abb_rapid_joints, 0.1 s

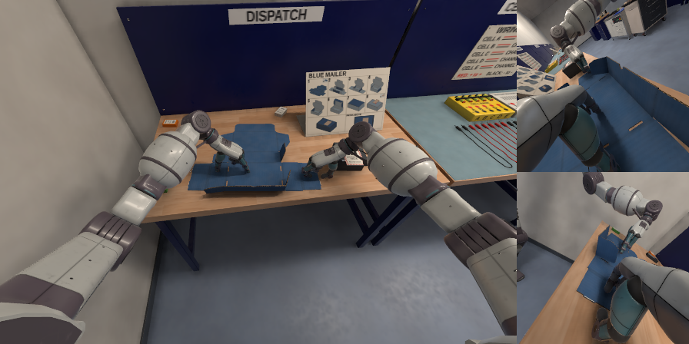R joints 50 37 -48 71 95 -76 -79, 684 -213 1, 0 9 -100, -5 99 9, 22, tips 24 29 133, 25 87 135, 8 54 93. L joints 43 24 -29 76 70 -86 -68, 695 144 20, 1 -1 -100, -1 100 -1, 76, tips 21 9 153, 21 -121 155, 9 -54 93. Torso joints 569. Base. Camera 99 3 696, 65 3 -76, 5 -100 0
T_ROB_R: MoveAbsJ [50.3,36.8,-47.9,70.5,94.7,-75.5,-78.7], vmax, fine, tool0;
T_ROB_R: g_MoveTo 21.9;
T_ROB_R: Set_thumb [23.8,28.6,132.9];
T_ROB_R: Set_index [25.3,87.2,134.8];
T_ROB_R: Set_middle [8.2,54.4,93.2];
T_ROB_L: MoveAbsJ [43.2,23.6,-28.6,75.7,70.0,-85.8,-68.4], vmax, fine, tool0;
T_ROB_L: g_MoveTo 76.0;
T_ROB_L: Set_thumb [21.0,8.7,152.8];
T_ROB_L: Set_index [21.5,-120.9,155.3];
T_ROB_L: Set_middle [8.5,-54.4,93.4];
Set_torso [568.7];
Set_base [0.0,0.0,0.0];

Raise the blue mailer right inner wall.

T_ROB_R: MoveAbsJ [50.7,36.2,-48.0,70.6,94.2,-75.2,-78.2], vmax, fine, tool0;
T_ROB_R: g_MoveTo 21.7;
T_ROB_R: Set_thumb [24.7,28.8,133.8];
T_ROB_R: Set_index [25.2,86.5,134.9];
T_ROB_R: Set_middle [9.0,54.4,92.8];
T_ROB_L: MoveAbsJ [43.3,23.3,-29.1,74.2,69.7,-85.6,-70.0], vmax, fine, tool0;
T_ROB_L: g_MoveTo 60.8;
T_ROB_L: Set_thumb [20.5,-6.9,155.4];
T_ROB_L: Set_index [25.6,-106.9,158.1];
T_ROB_L: Set_middle [8.5,-54.0,93.2];
Set_torso [566.2];
Set_base [-0.1,0.1,0.0];
